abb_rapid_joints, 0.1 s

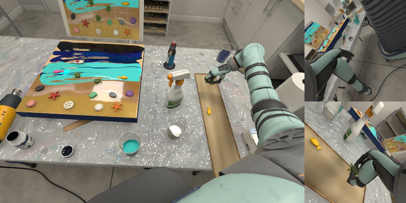R joints 24 48 22 55 115 -120 -51, 430 -531 63, 2 4 -100, 44 89 5, 10, tips 14 23 91, 15 53 92, 5 36 58. L joints -21 68 21 90 139 -99 -53, 271 517 101, -7 -3 -100, -41 91 0, 81, tips 13 16 100, 18 -95 101, 3 -95 102. Torso joints 256. Base. Head -25 50. Camera 118 -32 611, 49 -27 -83, -42 -91 5
T_ROB_R: MoveAbsJ [23.9,48.3,22.1,55.0,115.1,-119.9,-51.1], vmax, fine, tool0;
T_ROB_R: g_MoveTo 9.6;
T_ROB_R: Set_thumb [14.2,22.5,90.9];
T_ROB_R: Set_index [14.6,53.2,92.1];
T_ROB_R: Set_middle [5.3,36.4,57.7];
T_ROB_L: MoveAbsJ [-21.1,67.7,21.3,90.3,139.4,-98.8,-52.7], vmax, fine, tool0;
T_ROB_L: g_MoveTo 80.6;
T_ROB_L: Set_thumb [13.1,16.2,100.1];
T_ROB_L: Set_index [17.7,-95.1,101.0];
T_ROB_L: Set_middle [3.4,-95.1,102.5];
Set_torso [255.9];
Set_base [0.0,0.0,0.0];
Set_head [-24.9,50.1];

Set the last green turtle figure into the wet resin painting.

T_ROB_R: MoveAbsJ [24.4,49.0,21.7,56.1,115.4,-119.5,-48.4], vmax, fine, tool0;
T_ROB_R: g_MoveTo 5.7;
T_ROB_R: Set_thumb [14.1,24.7,90.2];
T_ROB_R: Set_index [14.7,49.4,90.6];
T_ROB_R: Set_middle [5.3,36.4,57.6];
T_ROB_L: Set_thumb [12.8,16.7,99.8];
T_ROB_L: Set_index [18.1,-95.0,101.4];
Set_base [-0.1,-0.2,0.0];
Set_head [-24.8,50.0];
